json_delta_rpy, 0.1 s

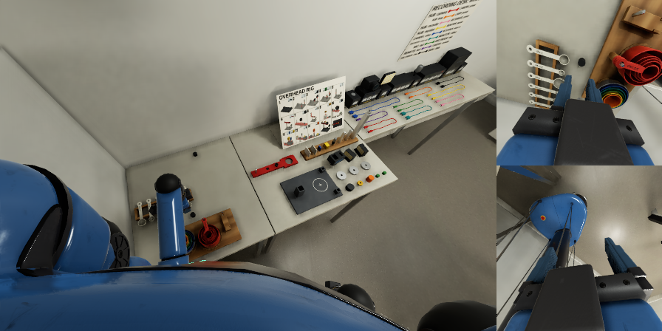R 123 -215 174, 0 0 -100, 0 -100 0, 94. L 336 333 129, 5 4 -100, -75 -65 -6, 30. Base. Head 12 58. Camera 98 14 927, 52 11 -85, 21 -98 0

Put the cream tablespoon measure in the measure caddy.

{"left": {"position": {"x": 1.0, "y": 5.3, "z": 0.3}, "rotation": {"roll": -0.2, "pitch": -0.2, "yaw": 4.1}}}
